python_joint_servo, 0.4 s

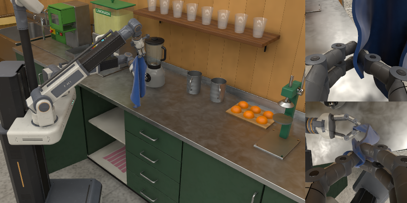R joints -24 122 254 23 -104 93, 596 177 1306, 10 46 -88, 53 -78 -34, 0, tips 0 -3 145, 12 12 147, -12 10 146. L joints 35 89 132 75 -96 -8, 616 280 1091, 46 -85 -26, -89 -45 -8, 0, tips 0 8 146, 12 -5 148, -12 -4 147. Torso joints 657. Camera 628 -1809 2073, 2 87 -49, 100 -2 1
right.servo_j([-0.423, 2.129, 0.254, 0.399, -1.807, 1.615])
right.gripper.move(0.000)
right.move_thumb(0.000, -0.003, 0.145)
right.move_index(0.012, 0.012, 0.147)
right.move_middle(-0.012, 0.010, 0.146)
left.servo_j([0.610, 1.554, 0.132, 1.301, -1.677, -0.131])
left.gripper.move(0.000)
left.move_thumb(0.000, 0.008, 0.146)
left.move_index(0.012, -0.005, 0.148)
left.move_middle(-0.012, -0.004, 0.147)
torso.move(0.657)

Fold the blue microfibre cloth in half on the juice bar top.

right.servo_j([-0.341, 2.110, 0.232, 0.381, -1.738, 1.609])
right.move_thumb(0.000, 0.017, 0.132)
right.move_index(0.012, -0.007, 0.138)
right.move_middle(-0.012, -0.005, 0.138)
left.servo_j([0.631, 1.726, 0.119, 1.101, -1.662, -0.141])
left.move_thumb(0.000, -0.017, 0.132)
left.move_index(0.012, 0.016, 0.137)
left.move_middle(-0.012, 0.016, 0.137)
